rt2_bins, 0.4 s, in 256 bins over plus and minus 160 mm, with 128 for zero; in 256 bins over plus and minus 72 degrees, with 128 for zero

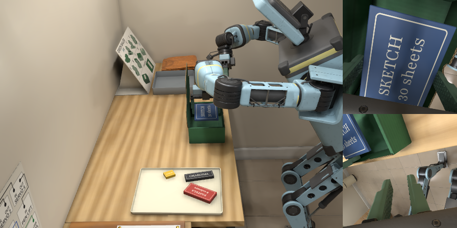R 440 -134 155, -10 61 -78, -3 -79 -61, 24. L 510 71 104, 0 0 -100, -98 -18 0, 104. Base. Camera 266 1580 970, 23 -84 -50, -97 -22 -7

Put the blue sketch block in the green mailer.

0 128 128 128 128 128 128 200 129 127 94 128 128 128 37 128 128 128
